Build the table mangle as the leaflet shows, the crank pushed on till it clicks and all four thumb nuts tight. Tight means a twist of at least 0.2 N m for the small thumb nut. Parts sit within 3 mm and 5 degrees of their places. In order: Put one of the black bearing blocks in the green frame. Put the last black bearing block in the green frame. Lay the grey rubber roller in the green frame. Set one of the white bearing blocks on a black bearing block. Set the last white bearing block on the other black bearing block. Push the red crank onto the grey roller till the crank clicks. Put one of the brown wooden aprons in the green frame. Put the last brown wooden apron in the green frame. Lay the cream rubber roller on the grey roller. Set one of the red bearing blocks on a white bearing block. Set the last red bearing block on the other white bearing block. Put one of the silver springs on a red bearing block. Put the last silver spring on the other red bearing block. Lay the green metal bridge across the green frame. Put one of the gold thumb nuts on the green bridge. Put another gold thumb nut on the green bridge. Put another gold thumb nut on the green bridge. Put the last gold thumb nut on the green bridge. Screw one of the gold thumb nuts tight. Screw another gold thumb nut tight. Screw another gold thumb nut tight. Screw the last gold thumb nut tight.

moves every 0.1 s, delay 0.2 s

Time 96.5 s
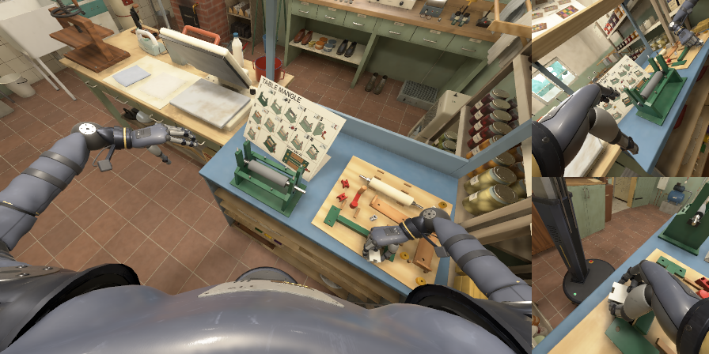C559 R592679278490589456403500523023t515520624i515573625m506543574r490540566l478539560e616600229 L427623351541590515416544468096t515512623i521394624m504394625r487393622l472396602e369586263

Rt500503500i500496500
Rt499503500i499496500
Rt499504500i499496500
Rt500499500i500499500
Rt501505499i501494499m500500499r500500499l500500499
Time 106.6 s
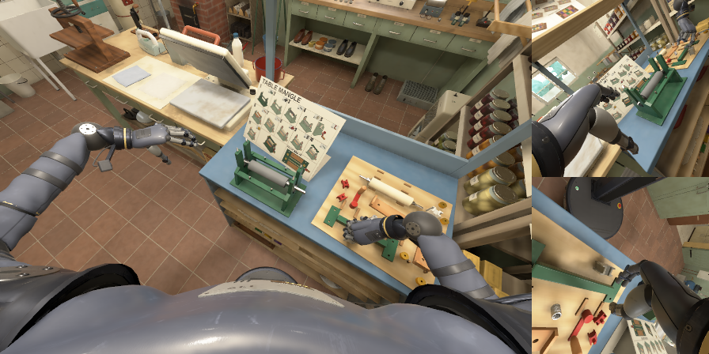C559 R576661301506580560430546445038t515521624i524574625m507575625r490540566l479539560e608605213 L427623351541590515416544468096t515512623i521394624m504394625r487393622l472396602e369586263

R499496493476486498500
R497497493476486498500
R496498492476487498500e503497544
R496501493477488498500e504493543
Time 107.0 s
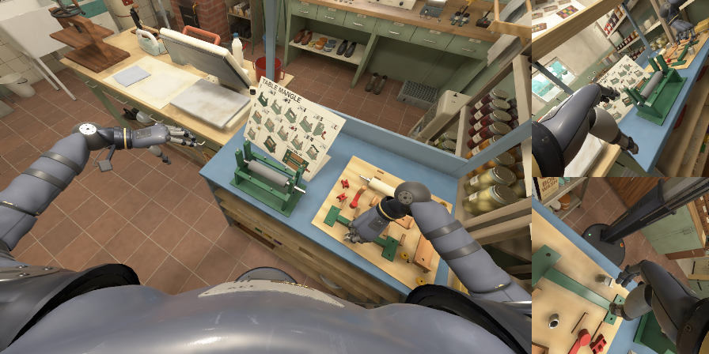C559 R576660297500596529447524419040t515520624i524574625m506575625r490540566l478539560e612605233 L427623351541590515416544468096t515512623i521394624m504394625r487393622l472396602e369586263

R498505494481490498500e501494535
R498511496488494499500e499496522
R499511498495497500500e500497512
R499506499
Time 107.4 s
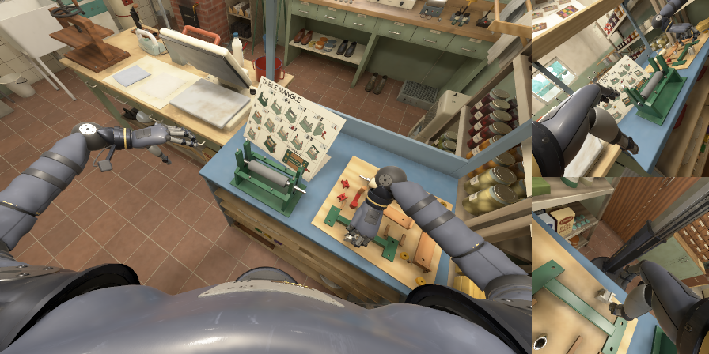C559 R575662293501600501460502408040t515520624i524574625m506575625r490540566l478539560e614602248 L427623351541590515416544468096t515512623i521394624m504394625r487393622l472396602e370586262

R500502499
hold
hold
R500507501e501498503
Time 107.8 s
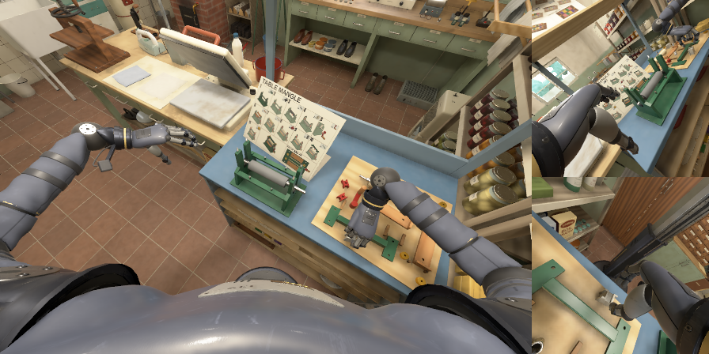C559 R575664293500600500461501408040t515520624i524574625m506575625r490540566l478539560e614602249 L427623351541590515416544468096t515512623i521394624m504394625r487393622l472396602e369586263

R500515502499501501500e501497506
R500519502e498501505
R500521501500501500500
R499517500
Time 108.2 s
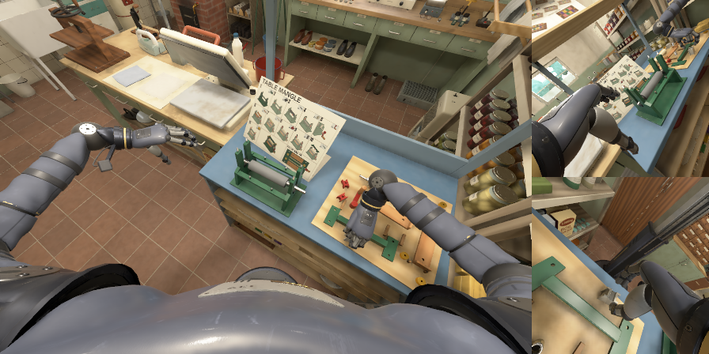C559 R575670294500600499460499408040t515520624i524574625m506575625r490540566l478539560e613602251 L427623351541590515416544468096t515512623i521394624m504394625r487393622l472396602e369586263

R500511499
R500505499
hold
R500500500
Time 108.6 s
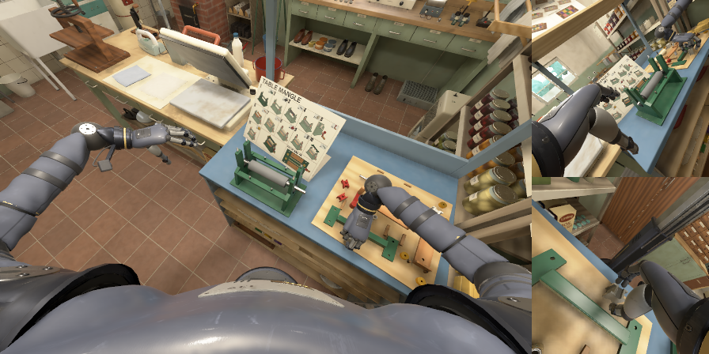C559 R575675294500600500460500409040t515520624i524574625m506575625r490540566l478539560e612603251 L427623351541590515416544468096t515512623i521394624m504394625r487393622l472396602e369586263

hold
Rt500504500i500496500m500496500
Rt500505500i500495500
Ri500495500m500496500
Rt500504500i500495500m500496500
Rt500504500i500495500m500496500
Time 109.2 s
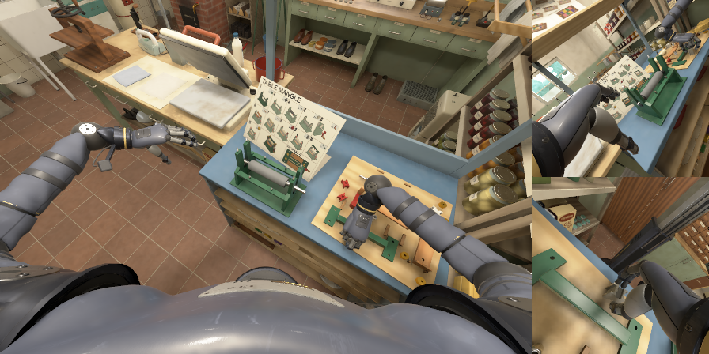C559 R575675294500600500460500409031t515524624i524569625m506571625r490540566l478539560e612604251 L427623351541590515416544468096t515512623i521394624m504394625r487393622l472396602e369586263

Rt500504500i500495500m500496500
Rt500504500i500495500m500496500
Rt500504500i500495500m500496500
Rt499500500i500499500m500496500
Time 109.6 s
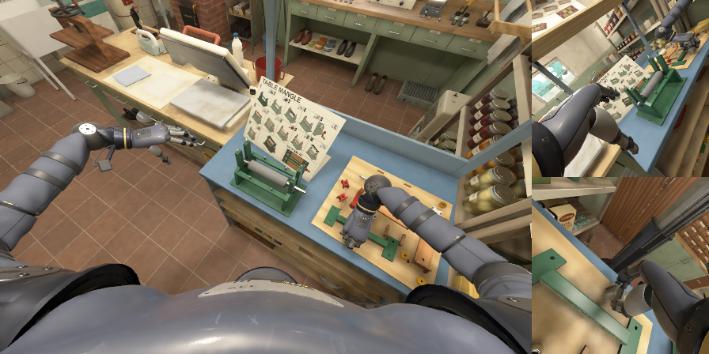C559 R575675294500600500460500409022t515528625i524564626m506566625r490540566l478539560e612604251 L427623351541590515416544468096t515512623i521394624m504394625r487393622l472396602e369586263

Rm500495501
Rt500504499i500497499m500499500
Rt501510498i499495499m500499499r500500498l501500498
Rt502514497i499494499m500498498r500500497l501500497
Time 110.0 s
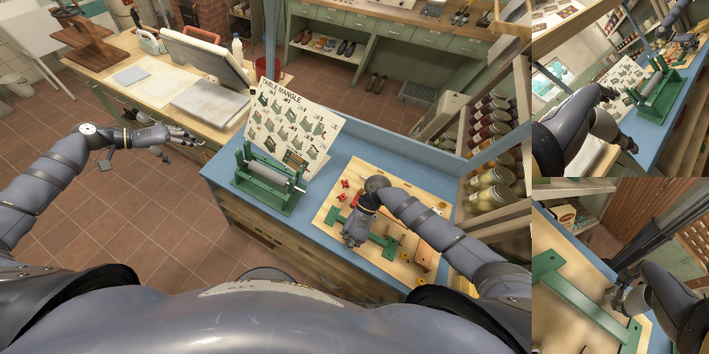C559 R575675294500600500460500409021t515527625i524563626m507563626r490540566l478539560e612604251 L427623351541590515416544468096t515512623i521394624m504394625r487393622l472396602e369586263

Rt501512497
R500495500i499493498m499495498r500500497l501500497
R500491500r500500497
Rl501500498
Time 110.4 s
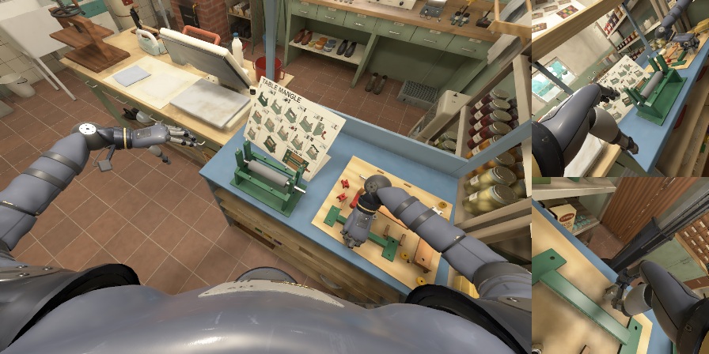C559 R574674294500600500460500409019t515530624i524563626m507564625r490540563l479539557e612603251 L427623351541590515416544468096t515512623i521394624m504394625r487393622l472396602e369586263

R500498500r500500497l500500498
hold
Rt502511497r500500497l500500498
Rr499500502l501500502
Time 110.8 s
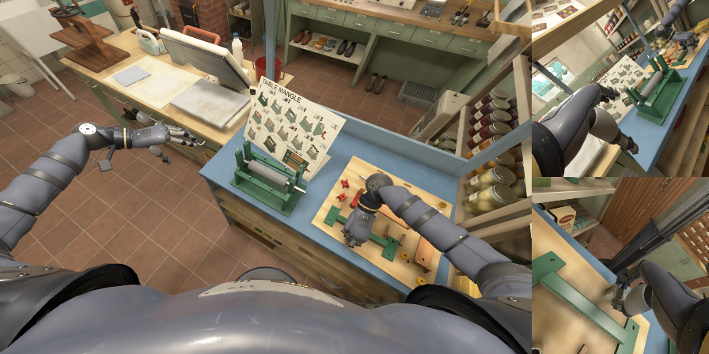C559 R574672294500600500460500409019t515529624i524562626m506563625r490540560l479539554e613603251 L427623351541590515416544468096t515512623i521394624m504394625r487393622l472396602e369586263

Ri499494498
Rl501500502
Rr499500502l501500502
Rr499500502l501500502
Rr499500502
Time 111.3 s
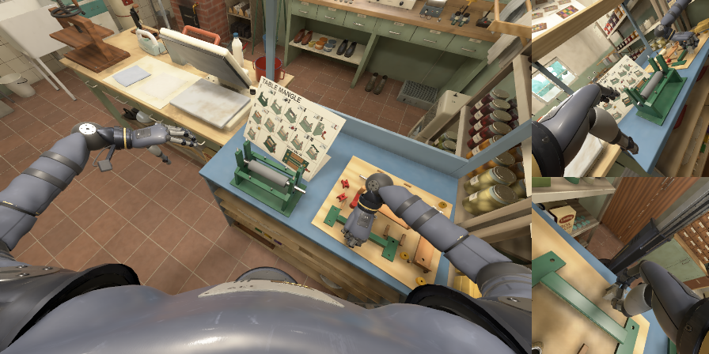C559 R574672294500600500460500409019t515529624i523562626m506563625r490540562l479539556e613603251 L427623351541590515416544468096t515512623i521394624m504394625r487393622l472396602e369586263

Ri500495499r499500502l501500502
Rr499500502
Rr499500502l502500502
Rr499500502l502500502
Rt500510497r500500502
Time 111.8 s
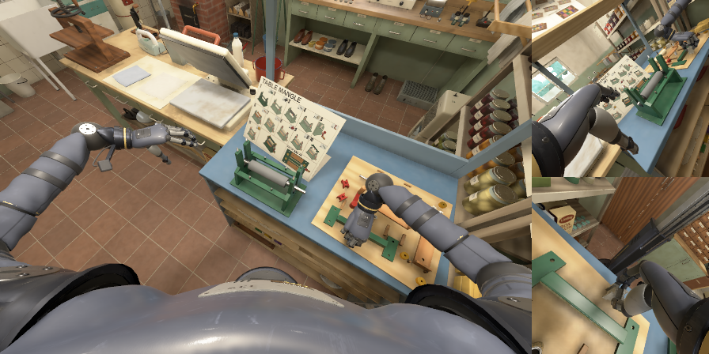C559 R574672294500600500460500409019t515529624i524563626m506564625r489540565l479539559e613603251 L427623351541590515416544468096t515512623i521394624m504394625r487393622l472396602e369586263

hold
hold
Rr501500502l501500502
hold
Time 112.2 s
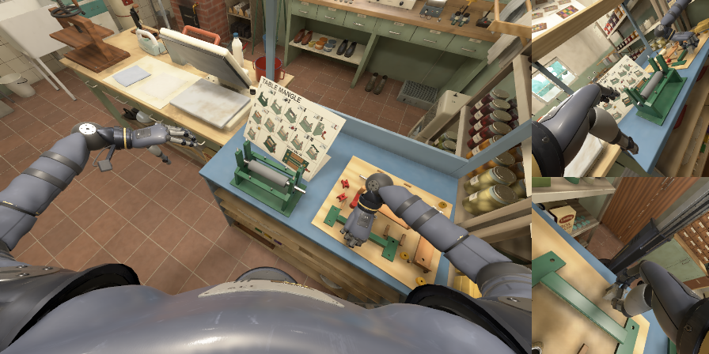C559 R574672294500600500460500409019t515529624i524563626m506564625r489541567l479538561e613603251 L427623351541590515416544468096t515512623i521394624m504394625r487393622l472396602e369586263

Rr500500503
Rr499500503l500500502
Rt501510497l500500502
Rr499501503l500500502
Rr499501503l500500502
Rl500500502
Rr500501503l500500502
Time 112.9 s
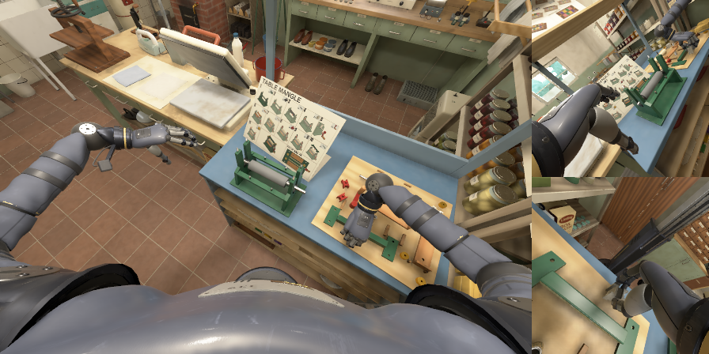C559 R574672294500600500460500409019t515529624i524563626m506564625r488541573l479538565e613603251 L427623351541590515416544468096t515512623i521394624m504394625r487393622l472396602e369586263

Rr500501503l500501502
hold
hold
Rr501498500l501500501
Rr501501503l501501502
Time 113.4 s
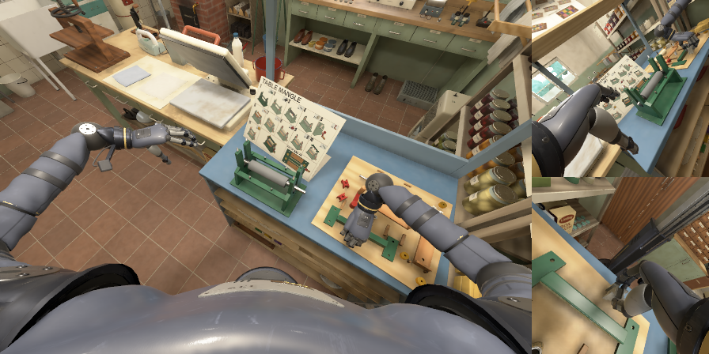C559 R574672294500600500460500409019t515529624i524563626m506564625r488542577l478539568e613603251 L427623351541590515416544468096t515512623i521394624m504394625r487393622l472396602e369586263

Rr500501503l500501502
Rl500501502
Rr500501503l500501502
Rr500501503l500501502
Rl500501502
Rr500501503l499501502
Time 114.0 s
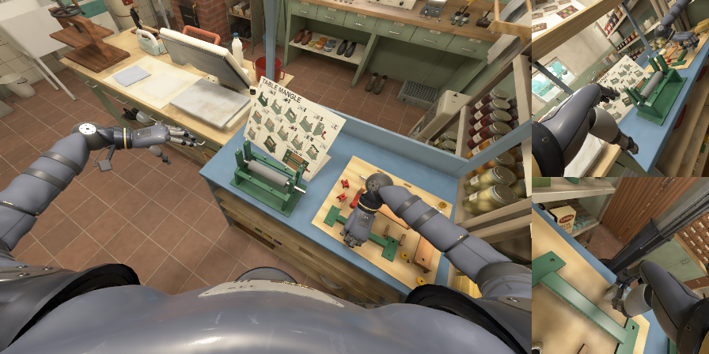C559 R574672294500600500460500409019t515529624i524563626m506564625r489543582l478541571e613603251 L427623351541590515416544468096t515512623i521394624m504394625r487393622l472396602e369586263

Rr500502503l499501502
Rl499501502
Rr500502503l500501502
Rr500502503l500501502
R500498500l500501502
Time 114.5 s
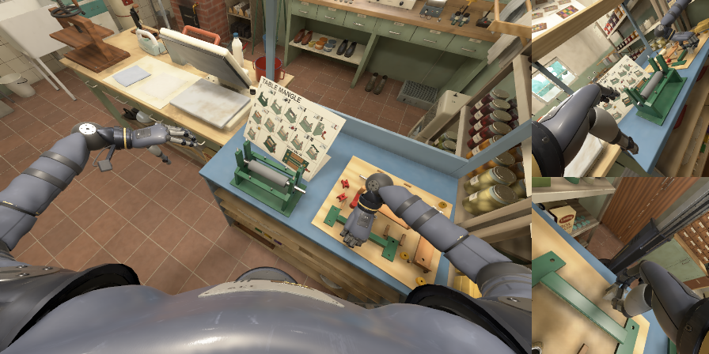C559 R574672294500600500460500409019t515529624i524563626m506564625r489545586l477542574e613603251 L427623351541590515416544468096t515512623i521394624m504394625r487393622l472396602e369586263

R500490500
R499479501500501500500
R491469507500505500500e508487508
R481462514500509500500e506487515
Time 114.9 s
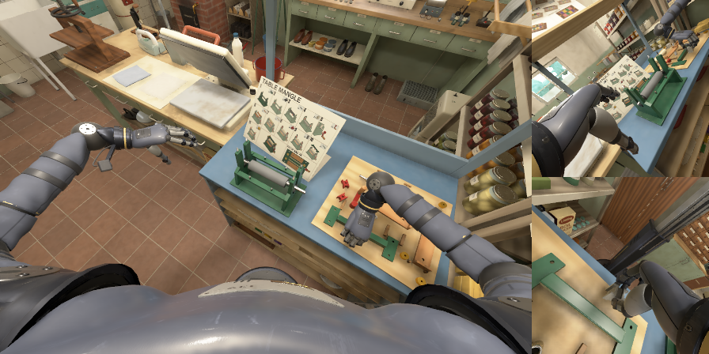C559 R574668294500600500459500409019t515529624i524563626m506564625r489547588l477543576e614601251 L427623351541590515416544468096t515512623i521394624m504394625r487393622l472396602e369586263

R475460519500512500500e503488519
R472460520499513500500e499493520
R471460521500514501500
R471460521500514501500e495495521
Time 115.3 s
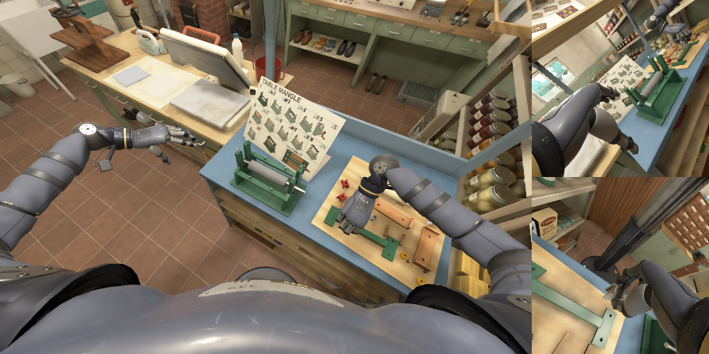C559 R564650302500600500444500417019t515529624i524563626m506563625r489547588l477543576e615596259 L427623351541590515416544468096t515512623i521394624m504394625r487393622l472396602e369586263

R472460521500515500500e495490525
R471461522500515500500e492493524
R469462523500515501500
R468464524500516500500
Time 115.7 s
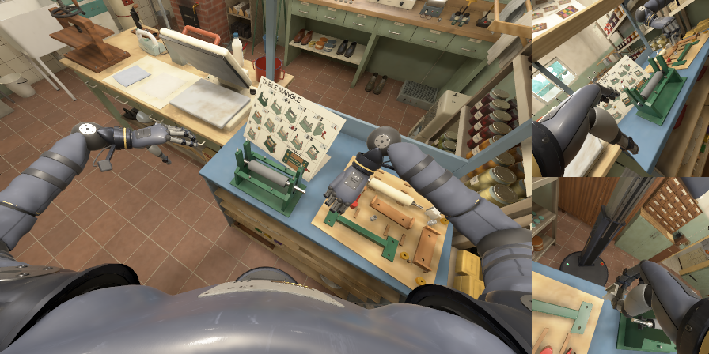C559 R551633311500600500427500431019t515529624i524563626m506563625r489547588l477543576e612594269 L427623351541590515416544468096t515512623i521394624m504394625r487393622l472396602e369586263

R466467525500517500500
R465470526500518500500
R463474528500519500500
R461477529501519501500
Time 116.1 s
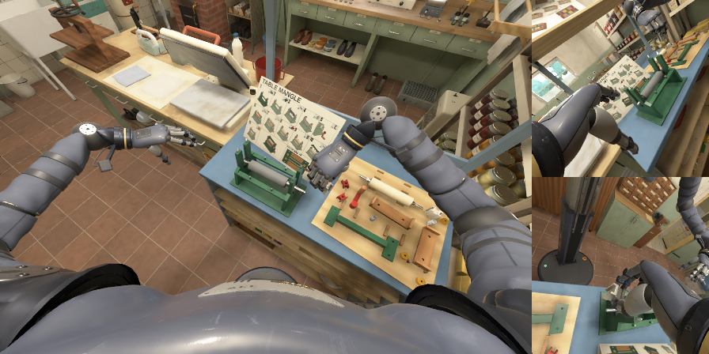C559 R537618323500600499412500452019t515529624i524563626m506563625r489547588l477543576e604593281 L427623351541590515416544468096t515512623i521394624m504394625r487393622l472396602e370586263

R460480529501520501500
R459484530501520500500
R458489531501521500500
R457494532500522500500
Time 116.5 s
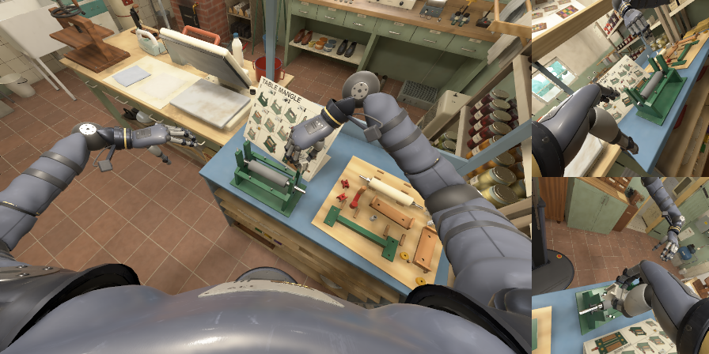C559 R519609336500600500402500481019t515529624i524563626m506563625r489547588l477543576e592592293 L427623351541590515416544468096t515512623i521394624m504394625r487393622l472396602e369586263

R458501532500521500500
R458507532501521500500
R458512531502521500500
R459516530502521500500
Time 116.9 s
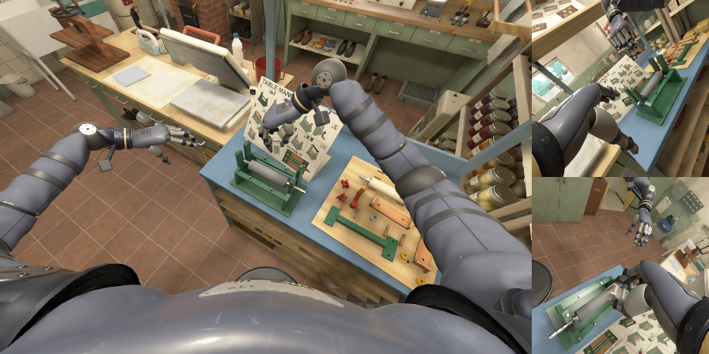C559 R500608350500600499401500513019t515529624i524563626m506563625r489547588l477543576e578590302 L427623351541590515416544468096t515512623i521394624m504394625r487393622l472396602e370586263

R460519530501521500500
R461521529501520500500
R467524525502516500500
R476527519502512500500
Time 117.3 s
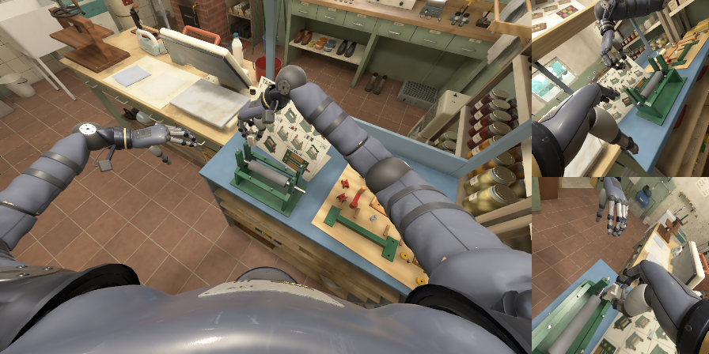C559 R482616364500600499410501543019t515529624i524563626m506564625r489547588l477543576e561590306 L427623351541590515416544468096t515512623i521394624m504394625r487393622l472396602e370586263

R488525510501507500500
R497521503501503500500
R502512500
R502504499
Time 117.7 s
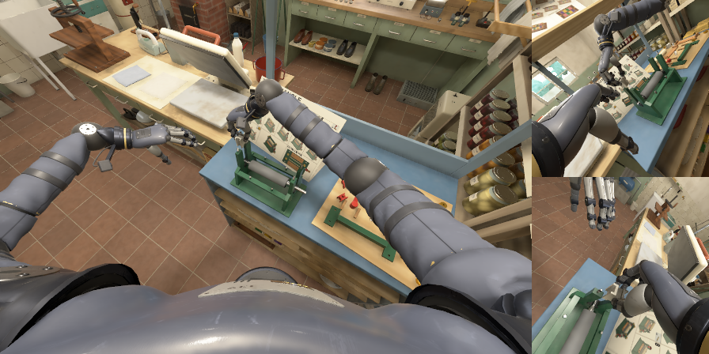C559 R475626369500600499416500554019t515529624i524563626m506564625r489547588l477543576e554592305 L427623351541590515416544468096t515512623i521394624m504394625r487393622l472396602e370586263

hold
hold
Rr500502503l500502503
hold
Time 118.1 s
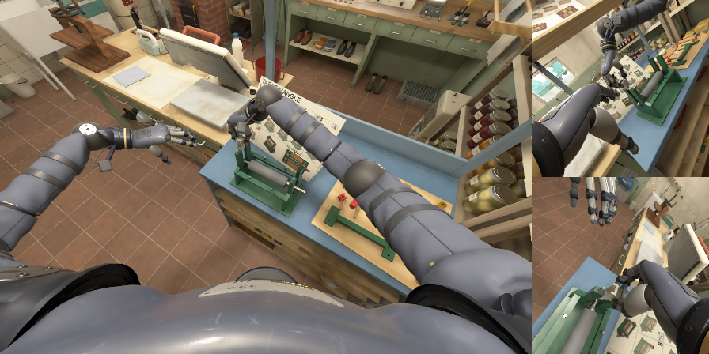C559 R475627369500600500416500554019t515529624i524563626m506564625r489547588l477543576e554593305 L427623351541590515416544468096t515512623i521394624m504394625r487393622l472396602e370586263

Rr500503503
Rr500503503l499502503
Rr500503503
Rr500503503l500502503
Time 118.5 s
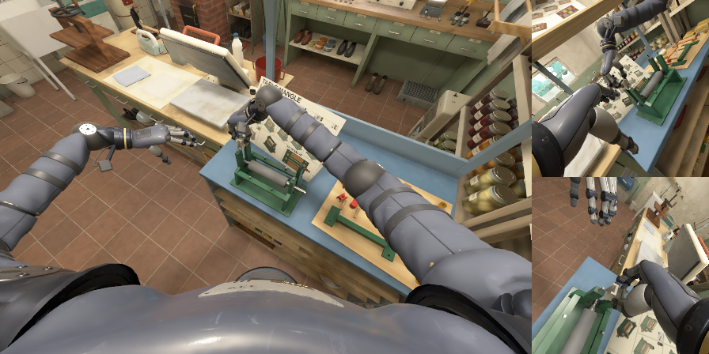C559 R475627369500600500416500554019t515529624i524563626m506564625r488550591l477545579e554593305 L427623351541590515416544468096t515512623i521394624m504394625r487393622l472396602e369586263

Rr500497500l500498500
Rr500498501l500499501
Rr500503503l500503502
Rr500503503l500502503
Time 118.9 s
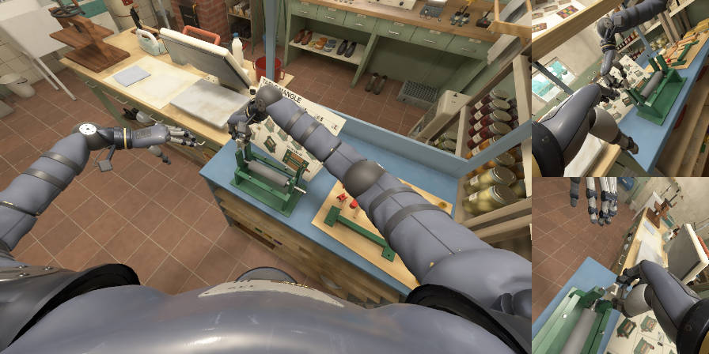C559 R475627369500600500416500554019t515529624i524563626m506564625r488550594l477545581e554593305 L427623351541590515416544468096t515512623i521394624m504394625r487393622l472396602e370586263

Rr500503503l500503502
Rr500503503l500503502
Rl500503502
Rr500504503
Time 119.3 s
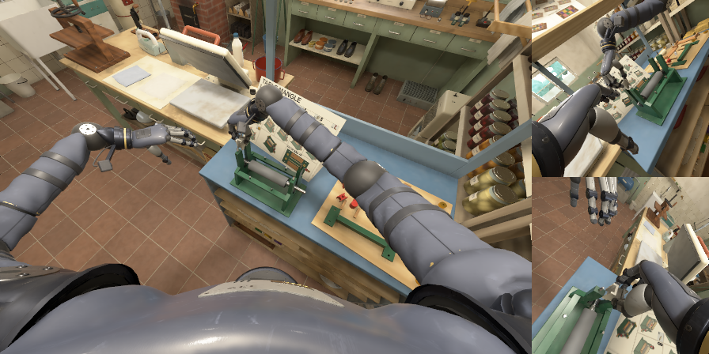C559 R475627369500600500416500554019t515529624i524563626m506564625r488554598l477548584e554593305 L427623351541590515416544468096t515512623i521394624m504394625r487393622l472396602e370586263

Rr500504503l500501502
hold
hold
Rr500497501l500498500
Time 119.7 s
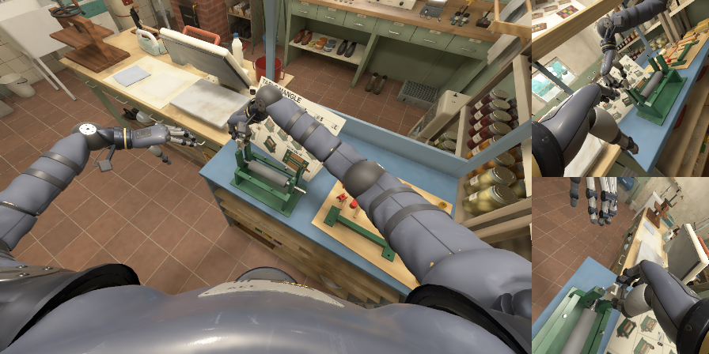C559 R475627369500600500416500554019t515529624i524563626m506564625r488559602l477551587e554593305 L427623351541590515416544468096t515512623i521394624m504394625r487393622l472396602e370586263

Rr500504502l500502502
Rr500504502l500500501
Rr500504502l500502502
Rr500504502
Rr500504502
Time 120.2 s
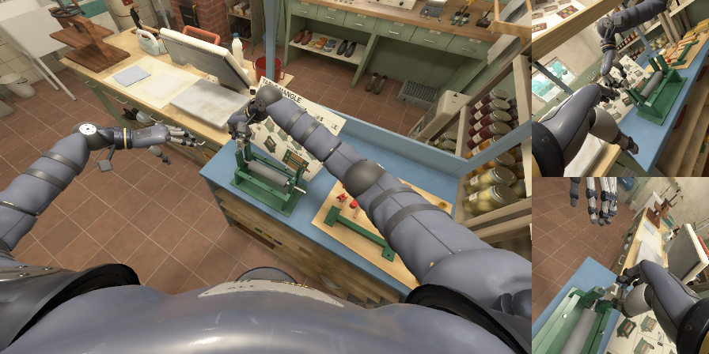C559 R475627369500600500416500554019t515529624i524563626m506564625r488562604l477551589e554593305 L427623351541590515416544468096t515512623i521394624m504394625r487393622l472396602e370586263

Rr500504502l501501501
Rr500504502
Rl500501501
hold
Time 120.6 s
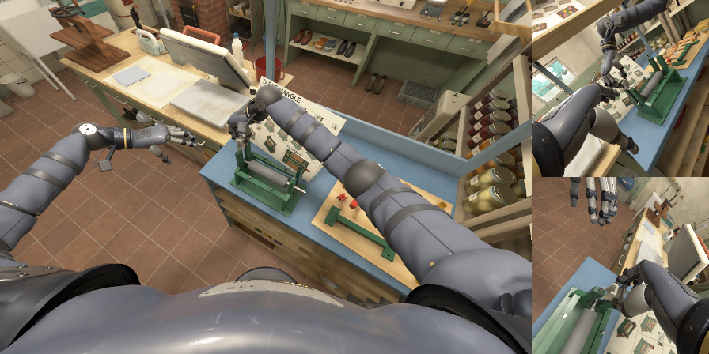C559 R475627369500600500416500554019t515529624i524563626m506564625r488566606l477552590e554593305 L427623351541590515416544468096t515512623i521394624m504394625r487393622l472396602e370586263

hold
Rr499498501l500498501
Rr500501501l499502502
Rr500502501l501501501
Rr500503502l500502502
hold
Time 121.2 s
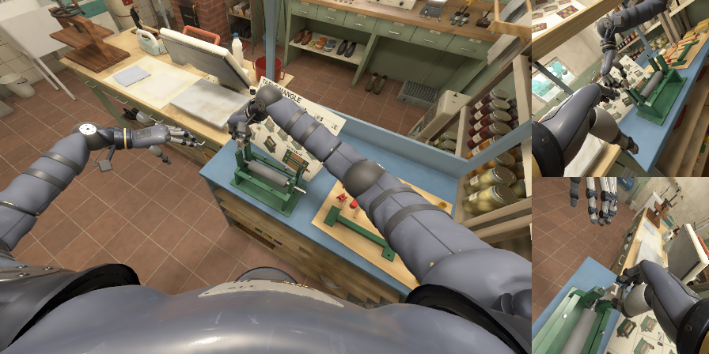C559 R475627369500600500416500554019t515529624i524563626m506564625r488568608l476553592e554593305 L427623351541590515416544468096t515512623i521394624m504394625r487393622l472396602e370586263

Rl500500501
Rr500501501l501501501
Rr500501501
hold
hold
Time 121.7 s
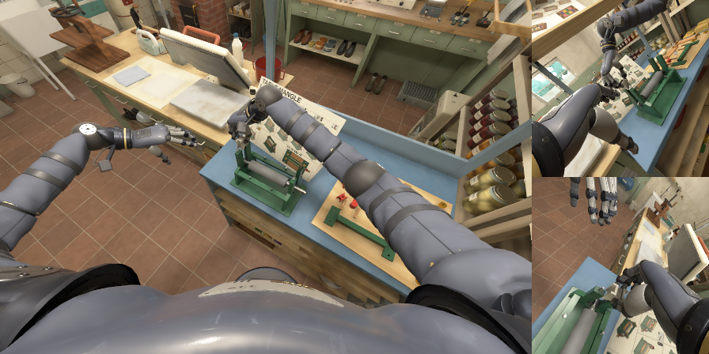C559 R475627369500600500416500554019t515529624i524563626m506564625r488571610l477554594e554593305 L427623351541590515416544468096t515512623i521394624m504394625r487393622l472396602e370586263

Rr500498501l500498501
Rr500501501l499503502
Rl500501501
Rr500503501l500502501
Rl500500501
Rr500501501
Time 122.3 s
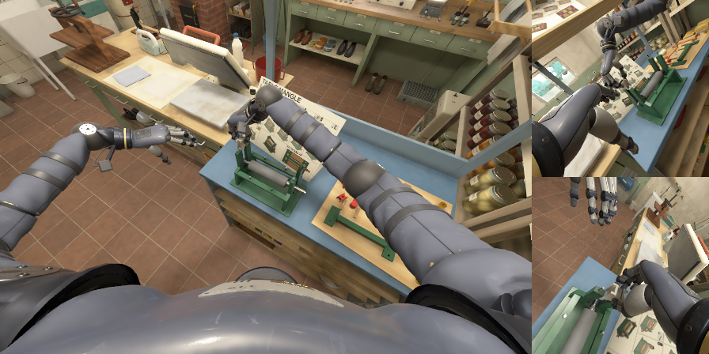C559 R475627369500600500416500554019t515529624i524563626m506564625r488573612l477556596e554593305 L427623351541590515416544468096t515512623i521394624m504394625r487393622l472396602e370586263

Rr500501501
Rr500501501l500501501
Rr500501501
hold
hold
Rr500500501l500498501
Rr500501501l499503501
Rl500501501
Rr500502501l501502501
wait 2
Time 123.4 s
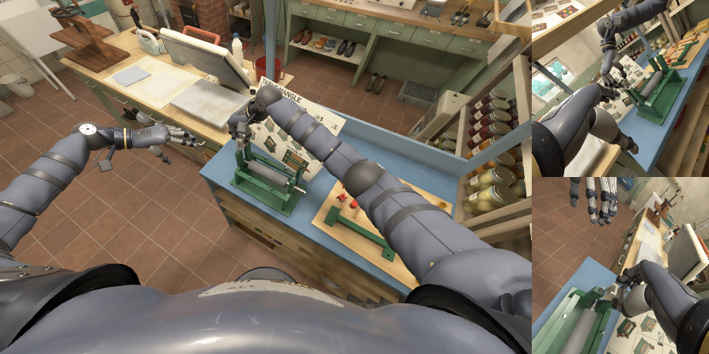C559 R475627369500600500416500554019t515529624i524563626m506564625r488575615l477558599e554593305 L427623351541590515416544468096t515512623i521394624m504394625r487393622l472396602e370586263

Rr500501501l500501501
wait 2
Rr500501501l500498501
Rl499503501
Rr500501501l500502501
Rr500502501l500503501
hold
Rr500502501
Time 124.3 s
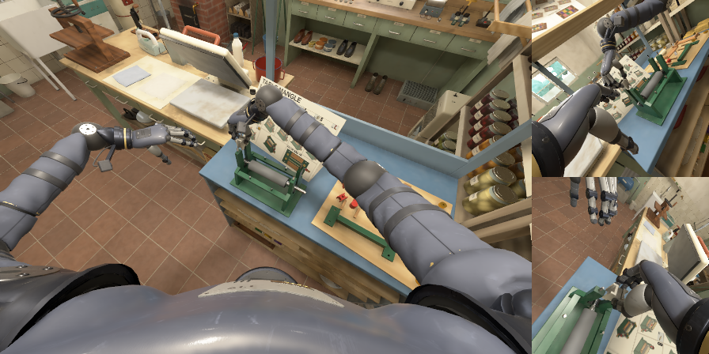C559 R475627369500600500416500554019t515529624i524563626m506564625r488579618l477562602e554593305 L427623351541590515416544468096t515512623i521394624m504394625r487393622l472396602e370586263

Rl500500501
Rr500501501
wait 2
Rr500502501l499500501
Rl500501501
Rr500502501l500505501
Rr500502501
Rl500505501
Rr500502501l500505501
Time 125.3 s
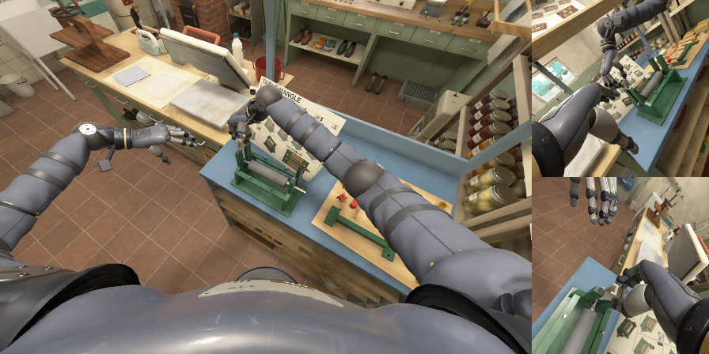C559 R475627369500600500416500554019t515529624i524563626m506563625r488583620l477566604e554593305 L427623351541590515416544468096t515512623i521394624m504394625r487393622l472396602e370586263

Rr500502501l500505501
Rl499505501
Rr500502500l499505500
Rr500501500l499505500
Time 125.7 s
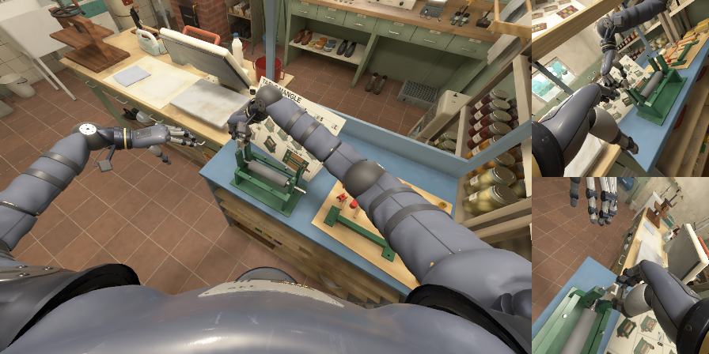C559 R475627369500600500416500554019t515529624i524563626m506563625r488586621l477571605e554593305 L427623351541590515416544468096t515512623i521394624m504394625r487393622l472396602e370586263

hold
hold
R501500500500501503500
R501501500499503506500
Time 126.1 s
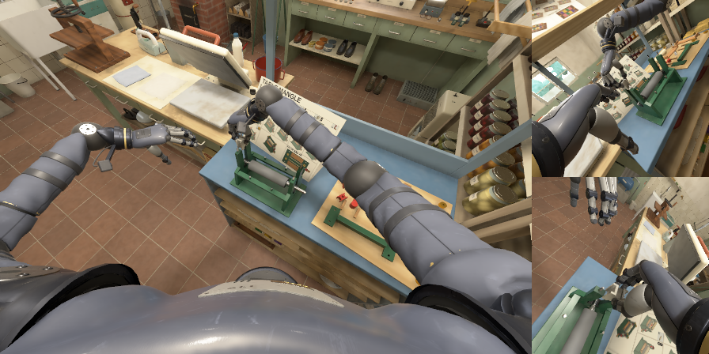C559 R475627369500600500416500554019t515529624i524563626m506563625r487587621l476576605e554593305 L427623351541590515416544468096t515512623i521394624m504394625r487393622l472396602e370586263

R502503500499503505500
R502504499500502504500
R500504499
R499504500
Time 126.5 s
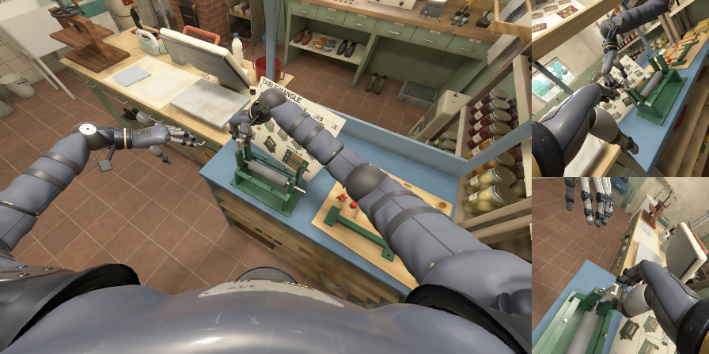C559 R475628369492600500418494557019t515529624i524563626m506563625r487587621l476576605e556596303 L427623351541590515416544468096t515512623i521394624m504394625r487393622l472396602e369586263

R499505500
R500505500
hold
hold
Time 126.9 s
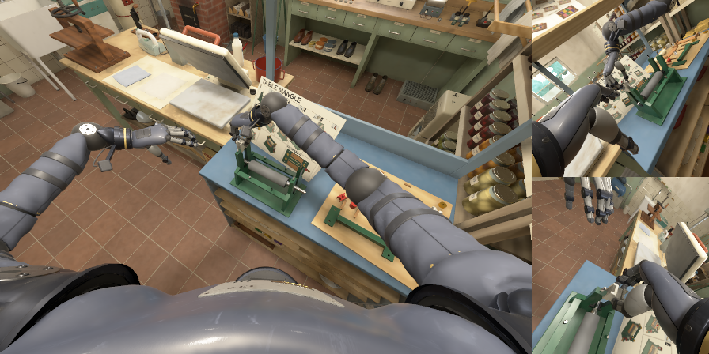C559 R475630369492600500418494557019t515529624i524563626m506563625r487587621l476576605e556597302 L427623351541590515416544468096t515512623i521394624m504394625r487393622l472396602e370586263

hold
R500500499
R500502499
R500509500500499499500
R500516500500498497500
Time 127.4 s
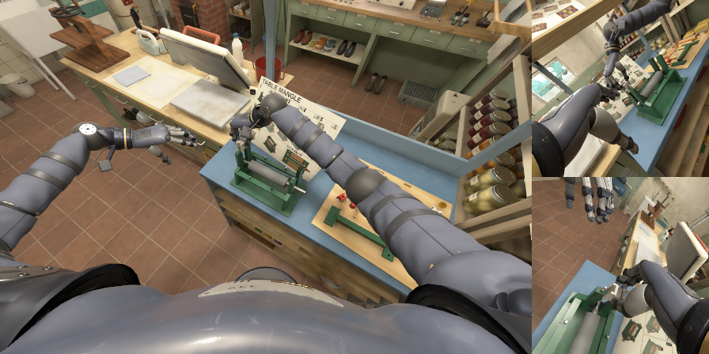C559 R475631369492600500418494557019t515529624i524563626m506563625r487587621l476576605e556597302 L427623351541590515416544468096t515512623i521394624m504394625r487393622l472396602e370586263

R499520500500498496500
R500522500501499496500
R500523500501499497500
R500522499501498497500
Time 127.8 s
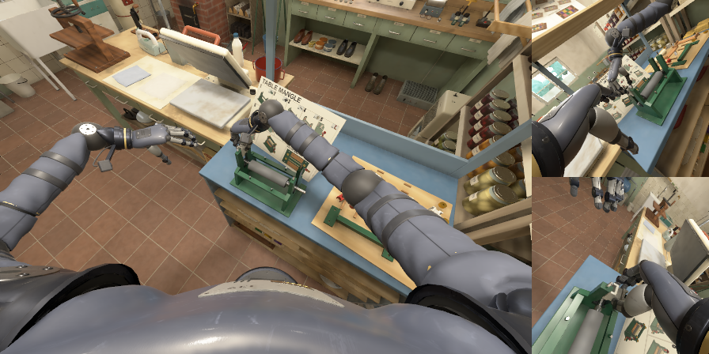C559 R475639369497600500417498555019t515529624i524563626m506563625r487587621l476576605e553598301 L427623351541590515416544468096t515512623i521394624m504394625r487393622l472396602e370586263

R500521499
R500519500
R500514500
R500508500
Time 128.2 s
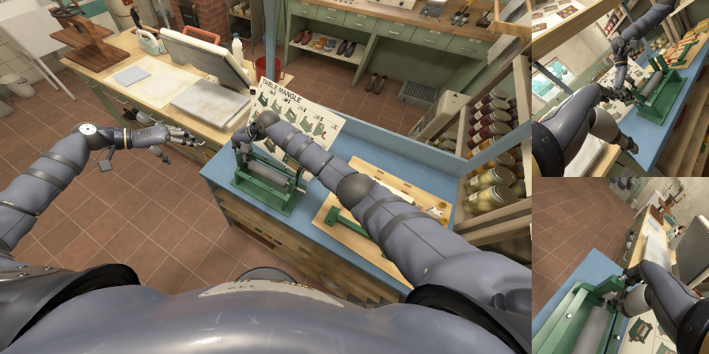C559 R475649369500600500416500554019t515529624i524563626m506563625r487587621l476576605e551600300 L427623351541590515416544468096t515512623i521394624m504394625r487393622l472396602e370586263

R500504499
hold
hold
hold
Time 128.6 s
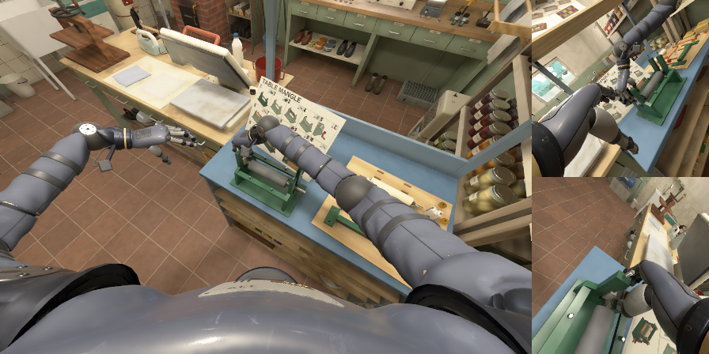C559 R475651369500600501416499554019t515529624i524563626m506563625r487587621l476576605e550600299 L427623351541590515416544468096t515512623i521394624m504394625r487393622l472396602e370586263

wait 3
R500500499
hold
hold
Rt498492500i500503500m500503500l499505500
Rt498491500m501503499
Rt498490501i499503500l499505500
Rt499492500i499503500m500503499l499505500
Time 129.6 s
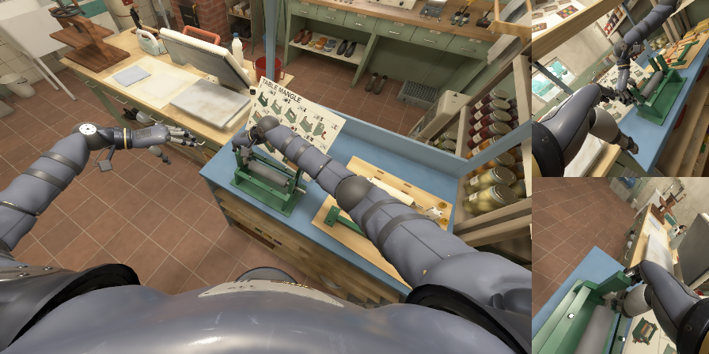C559 R475651369500600501416500554025t514524624i524564626m506565625r487587621l475580605e550600299 L427623351541590515416544468096t515512623i521394624m504394625r487393622l472396602e370586263

Rt499497500i499503500m499504501l499505499
Ri499503500m499505501l499505499
Rt500501500i499503500m498505501l499505499
Ri499503499m499504500l499505499
